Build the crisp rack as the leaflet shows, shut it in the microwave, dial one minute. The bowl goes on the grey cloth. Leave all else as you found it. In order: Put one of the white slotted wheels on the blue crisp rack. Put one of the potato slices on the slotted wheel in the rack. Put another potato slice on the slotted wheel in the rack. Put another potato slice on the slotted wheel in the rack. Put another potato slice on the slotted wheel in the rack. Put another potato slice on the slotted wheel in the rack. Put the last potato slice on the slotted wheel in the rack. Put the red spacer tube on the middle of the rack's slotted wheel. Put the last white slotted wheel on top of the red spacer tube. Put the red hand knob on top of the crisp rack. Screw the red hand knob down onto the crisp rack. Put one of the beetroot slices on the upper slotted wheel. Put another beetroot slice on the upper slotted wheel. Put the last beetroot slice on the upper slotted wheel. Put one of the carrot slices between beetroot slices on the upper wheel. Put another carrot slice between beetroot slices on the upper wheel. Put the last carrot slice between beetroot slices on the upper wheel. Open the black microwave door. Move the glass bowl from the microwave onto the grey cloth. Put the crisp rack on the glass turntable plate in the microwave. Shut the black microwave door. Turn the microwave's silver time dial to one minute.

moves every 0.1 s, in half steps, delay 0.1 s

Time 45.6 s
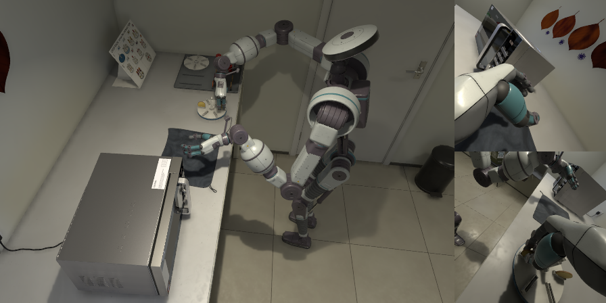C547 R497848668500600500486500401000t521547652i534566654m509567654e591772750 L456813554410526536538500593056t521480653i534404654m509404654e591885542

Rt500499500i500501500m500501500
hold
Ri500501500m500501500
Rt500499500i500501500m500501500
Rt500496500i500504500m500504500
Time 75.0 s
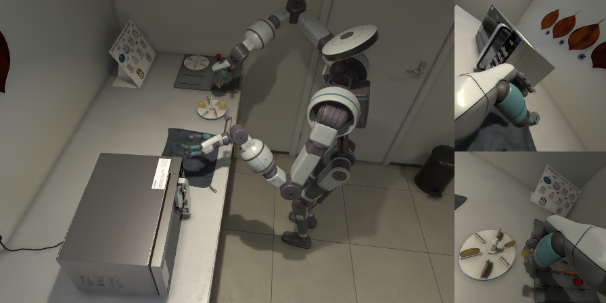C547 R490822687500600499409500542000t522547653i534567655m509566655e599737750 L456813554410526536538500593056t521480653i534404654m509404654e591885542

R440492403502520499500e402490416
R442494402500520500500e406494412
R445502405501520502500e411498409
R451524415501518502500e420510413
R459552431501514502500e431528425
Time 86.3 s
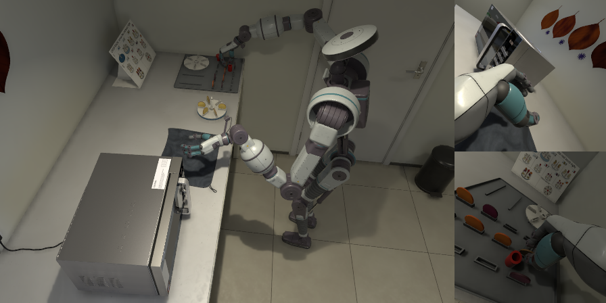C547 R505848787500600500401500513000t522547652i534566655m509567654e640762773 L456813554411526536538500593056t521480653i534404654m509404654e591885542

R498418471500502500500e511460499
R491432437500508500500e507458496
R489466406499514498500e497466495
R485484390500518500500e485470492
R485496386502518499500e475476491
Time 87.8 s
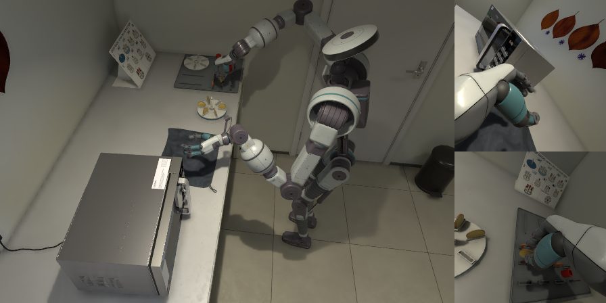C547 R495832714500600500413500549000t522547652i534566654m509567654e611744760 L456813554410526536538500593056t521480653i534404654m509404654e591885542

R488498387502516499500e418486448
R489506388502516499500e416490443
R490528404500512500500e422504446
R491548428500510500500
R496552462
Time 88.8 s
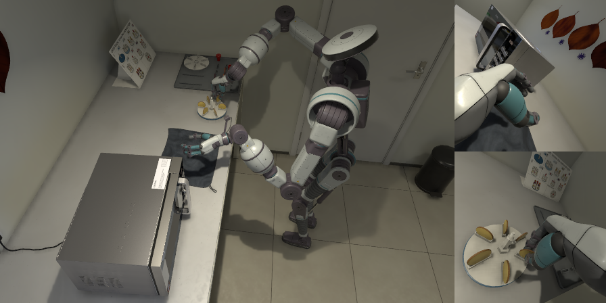C547 R492843684500600500421500561000t522547652i534566654m509567654e589747746 L456813554410526536538500593056t521480653i534404654m509404654e591885542

hold
hold
R501502502
R499506503
R498510501
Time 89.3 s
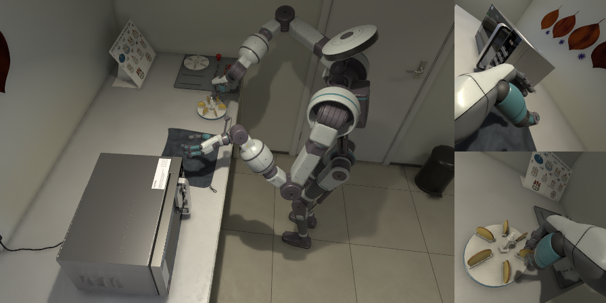C547 R492843684500600500421500561000t522547652i534566654m509567654e589747746 L456813554411526536538500593056t521480653i534404654m509404654e591885542

R496512502
R496512502
R496512502e496500497
R500512500
R500512500
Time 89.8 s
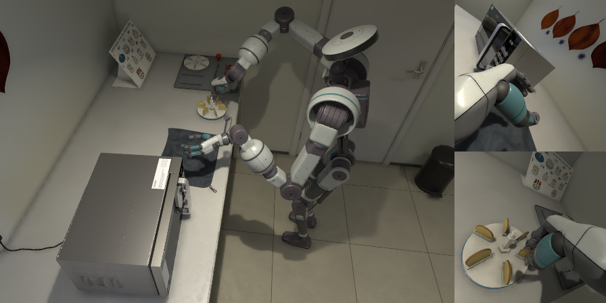C547 R491846684500600500421500561000t522547652i534566654m509567654e588749746 L456813554411526536538500593056t521480653i534404654m509404654e591885542

R500512500
R500508500
hold
hold
Rt501507498m499497499
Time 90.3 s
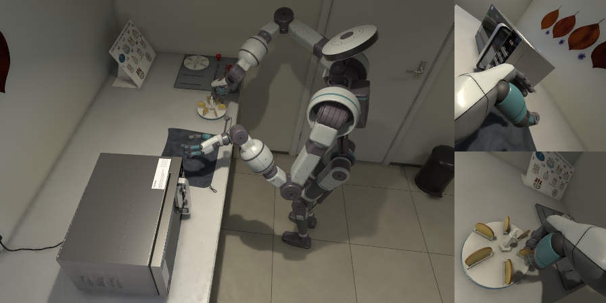C547 R491848684500600500421500561000t522547652i534566654m509567654e587750745 L456813554410526536538500593056t521480653i534404654m509404654e591885542

Rt500503499i499498499m500499499
Rt500499500i500501500m500501500
hold
Rt500499500i500501500m500501500
Rt500499500i500501500m500501500
Rt500497500i500503500m500503500
Rt500493500i500508500m500507500
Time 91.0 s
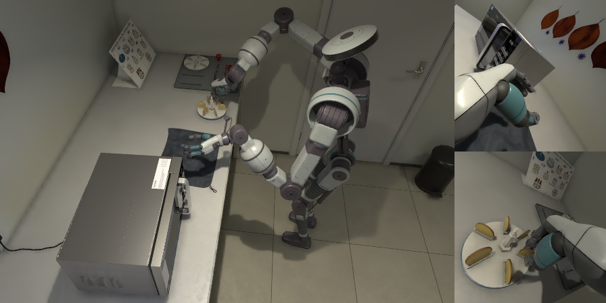C547 R491848684500600500421500561004t521544653i534568655m509570654e587750745 L456813554410526536538500593056t521480653i534404654m509404654e591885542

Rt500490500i500512500m500511500
Rt500489500i500513500m500511500
hold
Rt500497501m500504501
hold
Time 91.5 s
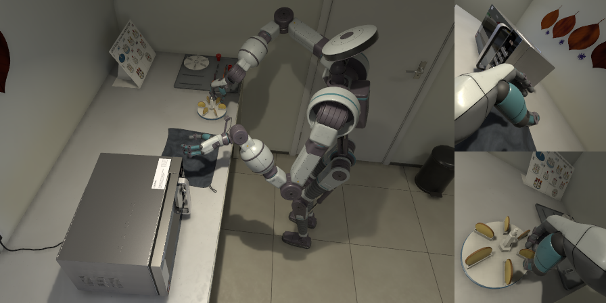C547 R491848684500600500421500561031t521532653i534583655m509583654e587750745 L456813554410526536538500593056t521480653i534404654m509404654e591885542

hold
R500498500t500501500
R500482500
R499462503
R503442519e524466512
R510434540500498500500e541460521
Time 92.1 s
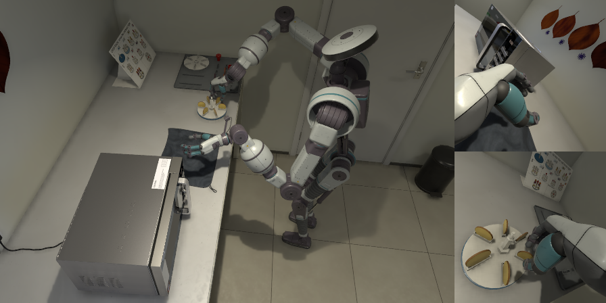C547 R491841685500600500421500561030t521533653i534583655m509583655e590746747 L456813554411526536538500593056t521480653i534404654m509404654e591885542

R517452570e562474540
R522480597500496500500e571498549
R523500612e578508554
R522498615e581508550
R523494612500498500500e581508546
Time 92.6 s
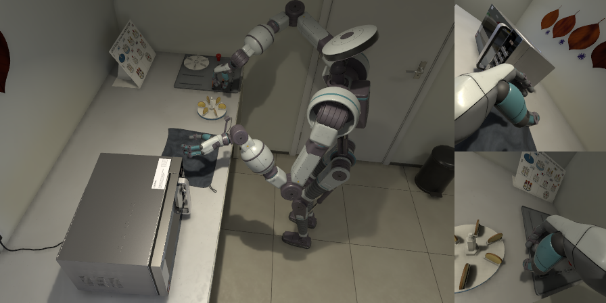C547 R496835709500600500419500559030t521533653i534583655m509583655e608744758 L456813554411526537538500593056t521480653i534404654m509404654e591885542

R524494610500496500500e578508540
R524494610e576510537
R522488610500496500500e573508532
R523486612e574508529
R524490614500498500500e570514526
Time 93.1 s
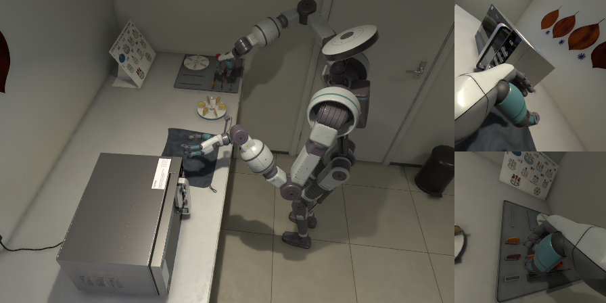C547 R502832738500600500417500556030t521533653i534583655m509583655e627746767 L456813554411526537538500593056t521480653i534404654m509404654e591885542

R525492611500498500500e566512522
R525488611500496500500e561508517
R523488612e553512515
R522494610500498500500e548516513
R519516596500498500500e532520510
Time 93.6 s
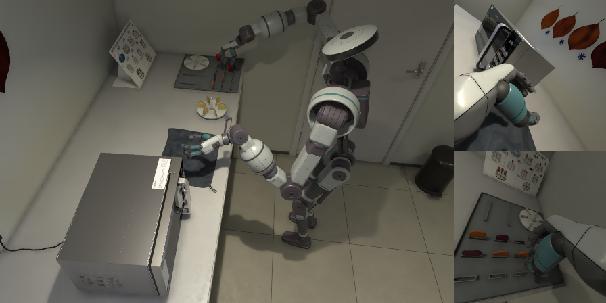C547 R509830767501600500416501554030t521533653i534583655m509583655e642750772 L456813554411526536538500593056t521480653i534404654m509404654e591885542

R514536578501498502500e522520507
R509550547e509520504
R504544520e499516503
R501528502
hold
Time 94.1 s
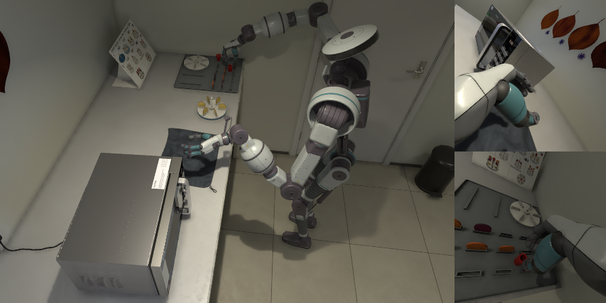C547 R511839778500600499415500553030t521533653i534583655m509583655e645753773 L456813554411526536538500593056t521480653i534404654m509404654e591885542

hold
hold
hold
hold
R499514498t500497500i500503500m500503500
R501526497t500494500i500506500m500506500
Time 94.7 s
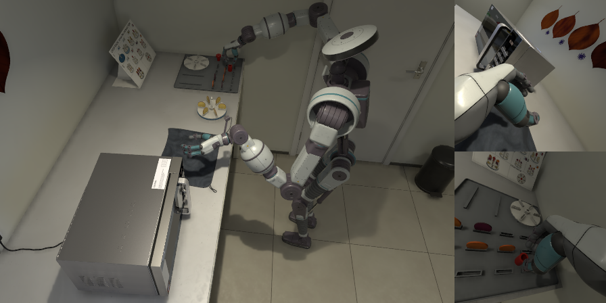C547 R511840778500600500416500554030t521533653i534583655m509583655e645754773 L456813554410526536538500593056t521480653i534404654m509404654e591885542

R500538496t500493500i500506500m500506500
R500538496
R501536497
R502528499
R500514500
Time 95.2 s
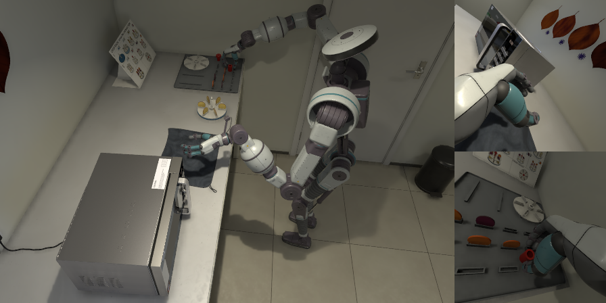C547 R511849777500600500416500554043t521526653i534590655m509590655e643758773 L456813554411526536538500593056t521480653i534404654m509404654e591885542

hold
hold
hold
Rt500505500i500497500m500496500
Rt500507500i500495500m500494500
hold
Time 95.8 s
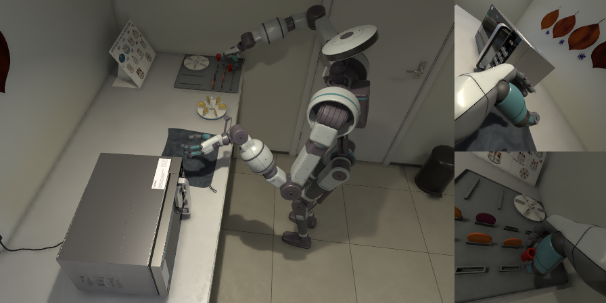C547 R511850777500600500416500554040t521528653i534588655m509588655e643758773 L456813554410526536538500593056t521480653i534404654m509404654e591885542

Rt500505500i500495500m500494500
Rt500504500i500495500m500494500
Rt500504500i500495500m500494500
Rt500504500i500495500m500494500
Rt500501500i500495500m500499499
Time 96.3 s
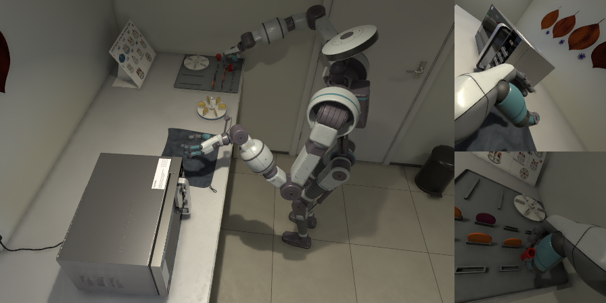C547 R511850777500600500416500554024t521535653i534580655m509579655e643758773 L456813554410526536538500593056t521480653i534404654m509404654e591885542

Rt500499500i500495500
Ri500495500
Rt500504499i499499499m500498499
Rt501509498i499499499m500496499
Rt501510498
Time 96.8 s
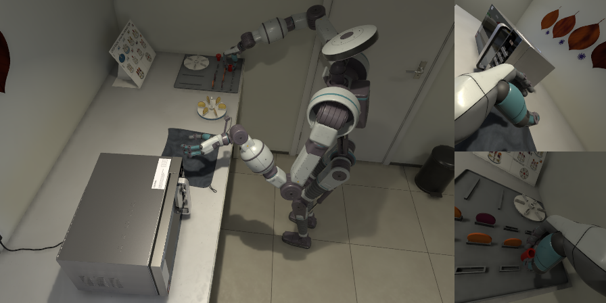C547 R511850777500600500416500554022t521535653i534577654m509578654e643758773 L456813554410526536538500593056t521480653i534404654m509404654e591885542

Ri500497499m499496499
Rt500508498m499495499
Ri499496499
hold
R500488500m500495498e499488498
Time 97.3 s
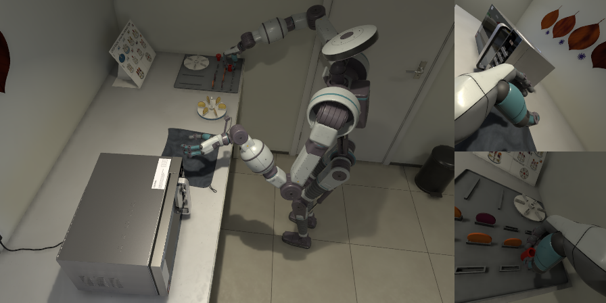C547 R511850777500600500416500554020t522537653i534577654m509578655e643758773 L456813554410526536538500593056t521480653i534404654m509404654e591885542

R500470500
R497440495
R497418486
R488414461500498500500e497466495
R480436427499496498500t500509498m500495498e479464491
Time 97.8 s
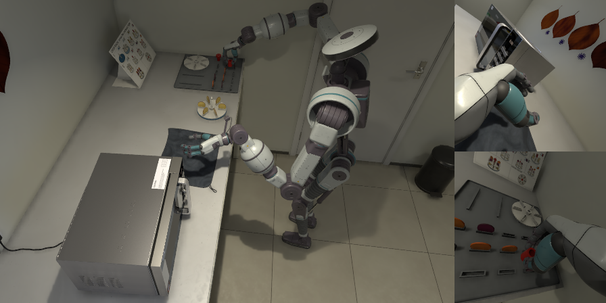C547 R510837775499600500416499554020t522537653i533576654m509578655e645754773 L456813554410526536538500593056t521480653i534404654m509404654e591885542

R470460400499494498500t500510498i500496499m500494498e462472488
R467474391502494499500t500511498e454476486
R466476389502494499500t500511497i499495498e450474483
R469476390500494500500m500493497e447476481
R472480391i499495499e444480480
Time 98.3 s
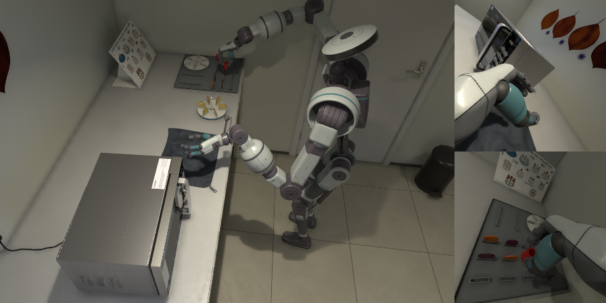C547 R502826747500600501413499549019t521537653i534576654m509578655e633745769 L456813554410526536538500593056t521480653i534404654m509404654e591885542

R472484391499496498500e440480477
R470482391499494498500e439478474
R466482389498492501500e436474468
R467484391498494501500
R469486390499494498500
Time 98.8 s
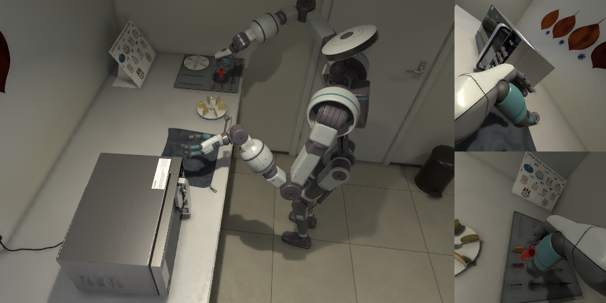C547 R495822721500600500411500545019t521537653i534576655m509578654e621741763 L456813554410526536538500593056t521480653i534404654m509404654e591885542

R469484390500494500500e431482459
R469488390500494500500e431478455
R468494388e426482449
R470498387500496500500e424488445
R470498391500494500500e431490446
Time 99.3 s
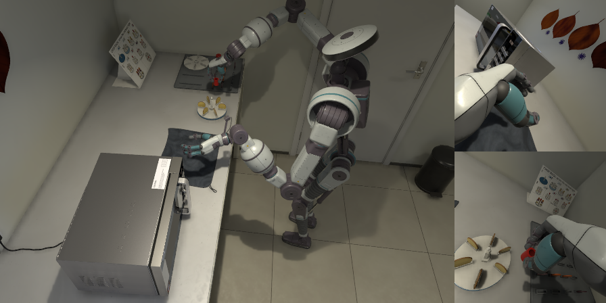C547 R486820689500600500409500541019t521537653i534576655m509578654e598735749 L456813554410526536538500593056t521480653i534404654m509404654e591885542

R471498398e435492446
R476502416498496501500e446498454
R485512442e460506467
R493512470e480504483
Re492502493
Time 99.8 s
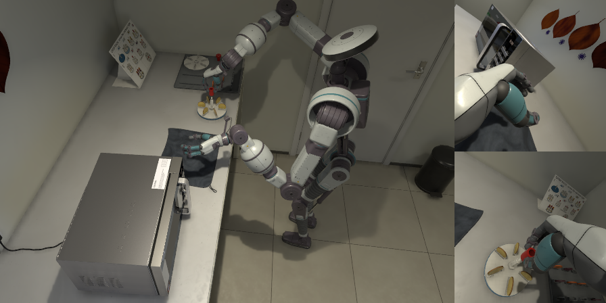C547 R481821670500600500408500538019t521537653i534576655m509578654e586735739 L456813554410526536538500593056t521480653i534404654m509404654e591885542

hold
hold
R500502500
hold
hold
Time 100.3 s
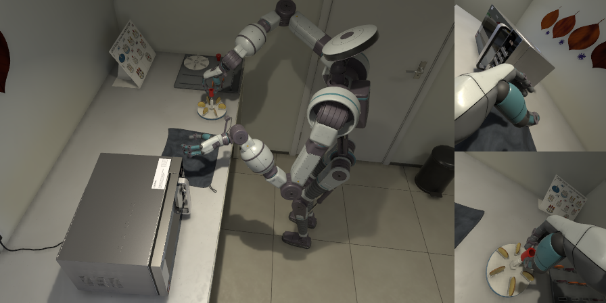C547 R481821670500600499408500538019t521537653i534576655m509578654e586735739 L456813554410526536538500593056t521480653i534404654m509404654e591885542

hold
R500502500
hold
hold
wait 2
R500504500
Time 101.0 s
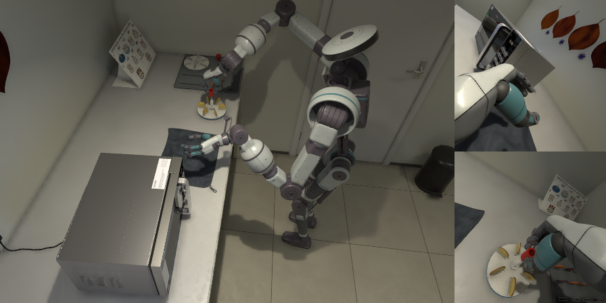C547 R481822670500600499408500538019t521537653i534576655m509578654e586735739 L456813554410526536538500593056t521480653i534404654m509404654e591885542

R500508500
R500512500
R500512500
R502512499
R502512499
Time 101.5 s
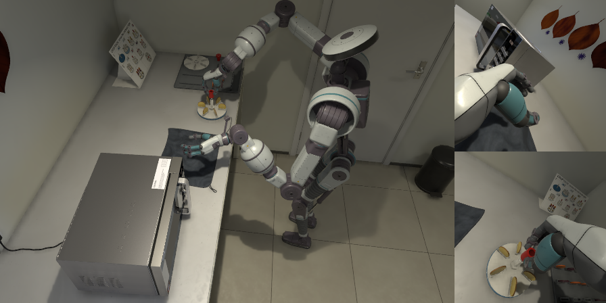C547 R481824670500600499408500538019t521537653i534576655m509578654e585737739 L456813554411526536538500593056t521480653i534404654m509404654e591885542

R502512499
R501512497
R499512498
R500512500
R500512500
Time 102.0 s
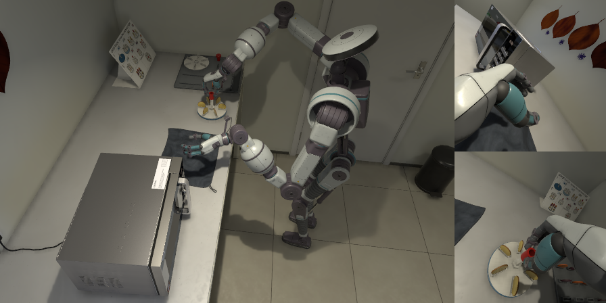C547 R481827670500600500408500538019t521537653i534576655m509578654e584738739 L456813554410526536538500593056t521480653i534404654m509404654e591885542

R500512500
R500512500
R500512500
R500512500
hold
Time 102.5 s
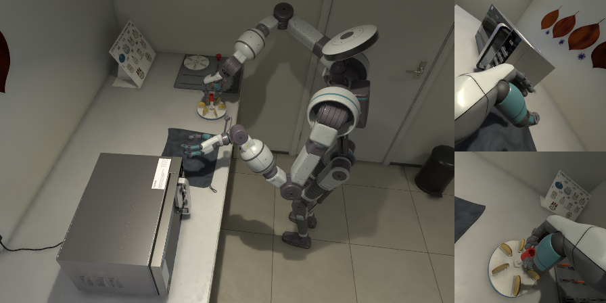C547 R481831670500600499408500538019t521537653i534576655m509578654e584741739 L456813554410526536538500593056t521480653i534404654m509404654e591885542

hold
hold
hold
Rt499510498m500493497
hold
hold
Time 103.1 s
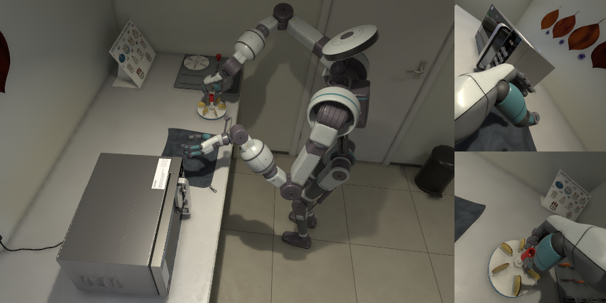C547 R481831670500600499408500538019t521537653i534575654m509577654e584741739 L456813554410526536538500593056t521480653i534404654m509404654e591885542

R502498499t500507498i499498499m500495498
hold
hold
hold
R499516503e495500496
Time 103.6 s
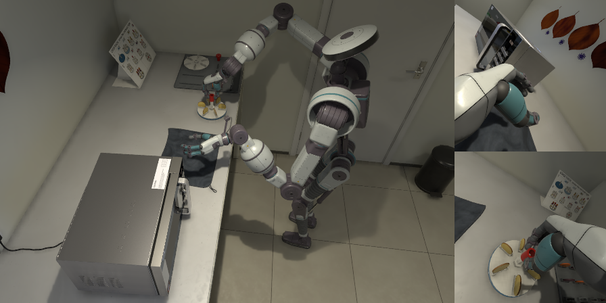C547 R481831670500600499408500538020t520536653i533576654m509577654e584741739 L456813554410526536538500593056t521480653i534404654m509404654e591885542

R499532503
R500542500
R500544500
R500542500
R500534500
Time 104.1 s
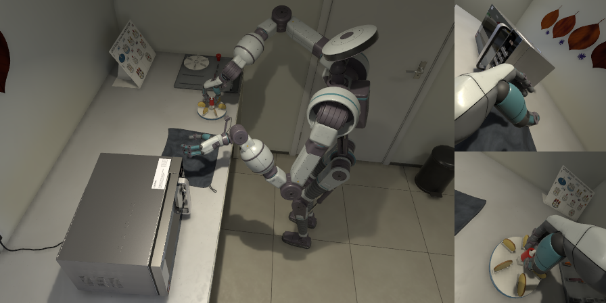C547 R481840670500600500408500538020t520536653i533576654m509577654e582746739 L456813554411526536538500593056t521480653i534404654m509404654e591885542

R502520499
hold
hold
hold
Rt501506499i500499500m500496498
Rt500502500m500499500
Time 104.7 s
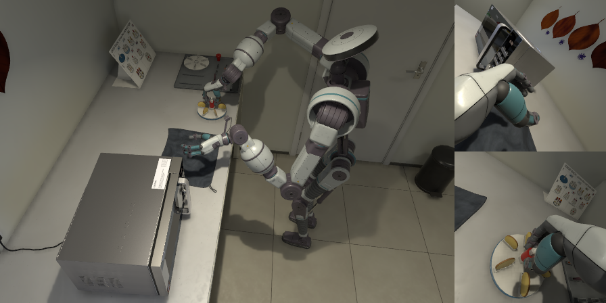C547 R482843670500600500408500538020t520536653i533576654m509577654e581747739 L456813554410526536538500593056t521480653i534404654m509404654e591885542

Rt500499500i500501500m500501500
hold
Rt500499500i500501500m500501500
Rt500499500i500501500m500501500
Rt500497500i500503500m500503500
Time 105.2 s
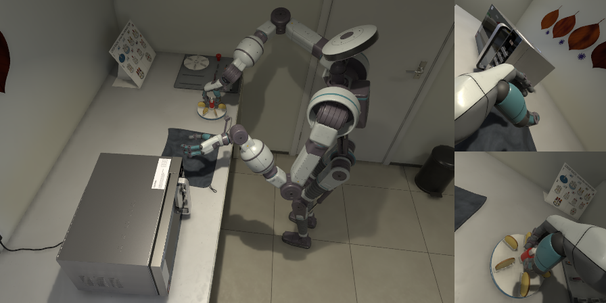C547 R482843670500600499408500538024t520534653i534577654m509579654e581747739 L456813554410526536538500593056t521480653i534404654m509404654e591885542

Rt500493500i500510500m500508500
Rt501492500i500512500m500510500
Rt501495500i500509500m500507500
hold
hold
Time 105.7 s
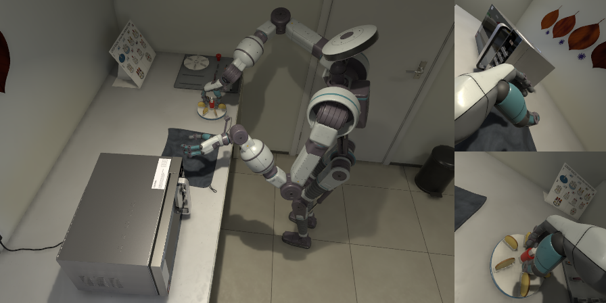C547 R482843670500600499408500538042t521526653i534589654m509589654e581747739 L456813554410526536538500593056t521480653i534404654m509404654e591885542

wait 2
R500496500
R498480501e503480496
R498458501
R497428508
R496416522e525458509
R486434559502502499500e533468519
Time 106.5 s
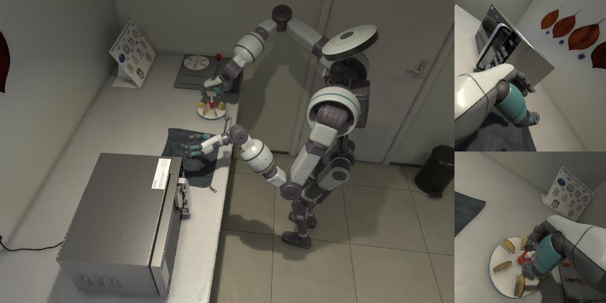C547 R481832671500600500408500538042t521526653i534590654m509589654e585740740 L456813554411526536538500593056t521480653i534404654m509404654e591885542

R479468593502506499500e536490529
R474498613499508498500e534510534
R471500617498506501500e533512532
R473500616501506502500e532514531
R476502612501506502500e527516526
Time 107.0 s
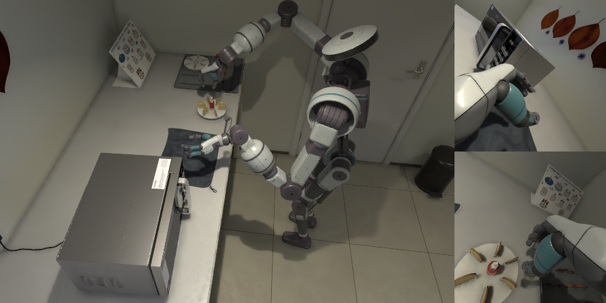C547 R476826693500600500409501542042t521526653i534590654m509589654e592740746 L456813554411526536538500593056t521480653i534404654m509404654e591885542

R476504610500506500500e523516522
R474500613500508500500e518514518
R474502613501508502500e515516515
R474504613501508502500e511518512
R473502612501508502500e507518510
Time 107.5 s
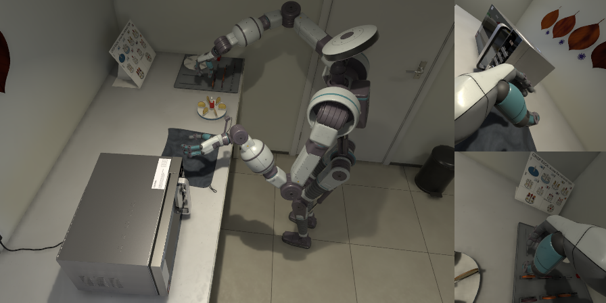C547 R469827725500600500412501548042t521526653i534590654m509589654e598745752 L456813554411526536538500593056t521480653i534404654m509404654e591885542

R473504612500506500500e501520506
R473504612501506502500e496522505
R473498612501508502500e494520501
R475500611503508501500e489522497
R475504611503506501500e483526493
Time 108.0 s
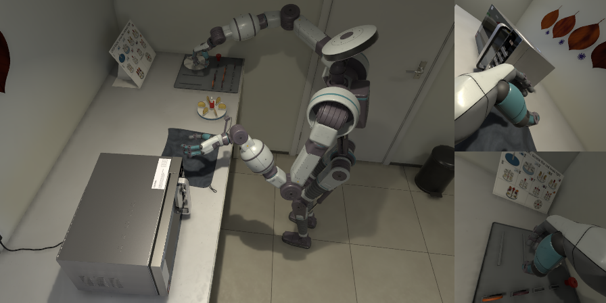C547 R462827754501600499415501553042t521526653i534590654m509589654e596750753 L456813554410526536538500593056t521480653i534404654m509404654e591885542

R473502612501506502500e478528489
R474504613501508502500e471534484
R472506614501508502500e460538476
R472512610503506501500e449546464
R475532594503506501500e445556459
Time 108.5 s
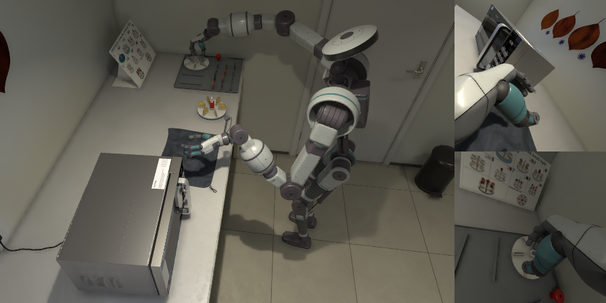C547 R455828784501600499419501558042t521526653i534590654m509589654e587760747 L456813554410526536538500593056t521480653i534404654m509404654e591885542

R478548575e446562454
R489558544503504501500e461554464
R493546517e482532482
R496520502e497510495
R502514499e500508500
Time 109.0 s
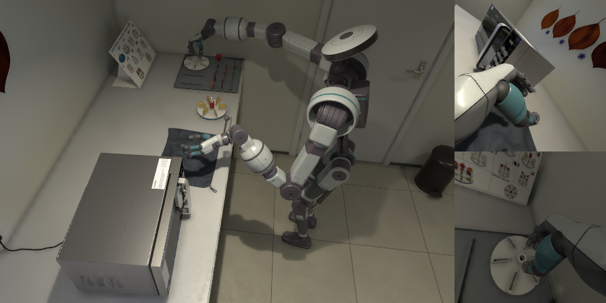C547 R451839797500600499420501561042t521526653i534590654m509589654e578771739 L456813554410526536538500593056t521480653i534404654m509404654e591885542

Re503500501
hold
R499506498
R497516499
R496526500
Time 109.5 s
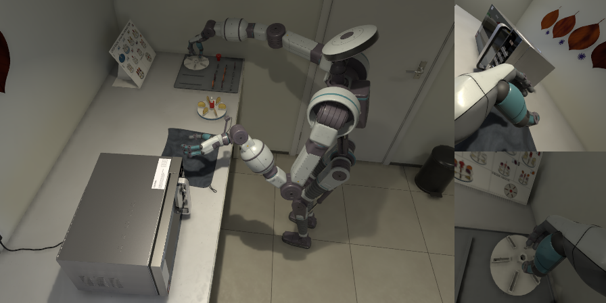C547 R452840797500600500420500561042t521526653i534590654m509589654e578771739 L456813554411526536538500593056t521480653i534404654m509404654e591885542

R496540502
R496544500
R496538500
R496530502
R499516503
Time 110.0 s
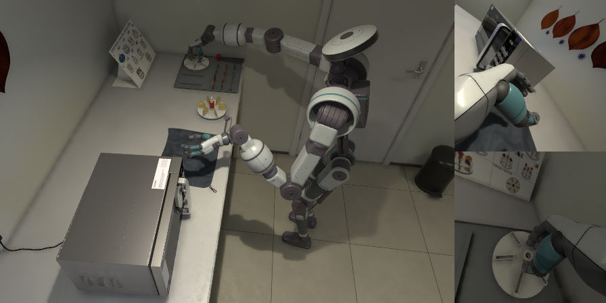C547 R451850797500600500421500561042t521526653i534590654m509589654e575779735 L456813554410526536538500593056t521480653i534404654m509404654e591885542

hold
hold
hold
hold
Rt500502500i500499500m500499500
Rt500505500i500496500m500496500
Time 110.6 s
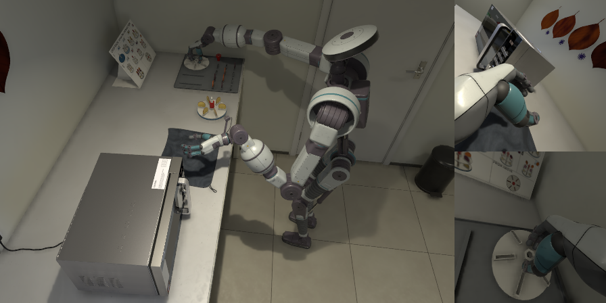C547 R451851797500600500421500561041t521528653i534589654m509588654e575779735 L456813554411526536538500593056t521480653i534404654m509404654e591885542

hold
Rt500504500i500496500m500496500
Rt500499500i500496500m500496500
Ri500496500m500496500
Ri500496500m500496500
